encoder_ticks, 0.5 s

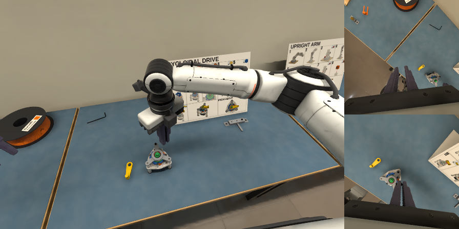R joints 79 17 -84 97 80 -94 -135, 424 -25 135, 1 0 -100, 56 -83 1, 6. L joints 109 73 -83 125 -70 107 -70, 330 311 305, 0 0 -100, 82 -58 0, 21. Torso joints 387. Base. Head -9 48. Camera 148 -12 574, 66 -10 -74, -15 -99 0
2948,2246,1092,3155,2954,978,514,6,3290,2883,1100,3468,1248,3267,1246,21,387,0,0,2048,1951,2595

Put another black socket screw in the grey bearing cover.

2947,2135,1057,3164,2951,994,181,4,3290,2883,1100,3468,1248,3267,1246,21,387,0,0,2048,1949,2594
